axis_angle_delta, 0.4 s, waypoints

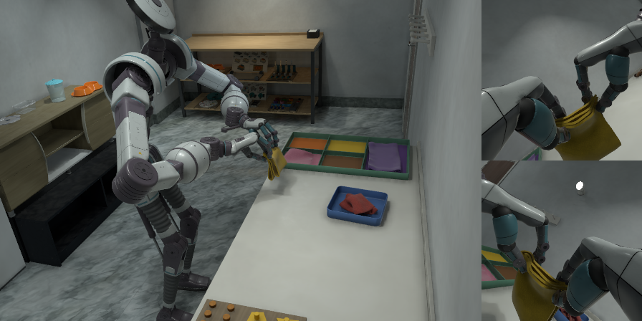R 533 -99 202, 66 27 -71, 65 27 71, 5, tips 23 36 153, 30 62 155, 5 61 155. L 539 -7 201, 60 -37 -71, -60 38 -71, 6, tips 22 -42 154, 30 -69 155, 6 -68 156. Base. Camera 809 -1740 1024, -21 87 -45, 98 19 -7

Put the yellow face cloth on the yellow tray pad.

right position: 0.0 -0.1 0.0; rotation: -0.55 -0.27 0.79 0.1; gripper: 0.0; thumb: 0.2 3.2 -1.1; index: -0.3 -2.2 -1.0; middle: 0.2 -1.0 -0.5
left position: 0.0 0.0 0.0; rotation: 0.94 -0.35 0.02 0.1; gripper: 0.0; thumb: 0.3 -3.4 -1.4; index: -0.1 2.2 -0.9; middle: 0.1 1.3 -0.7
base: 0.3 5.1 0.0
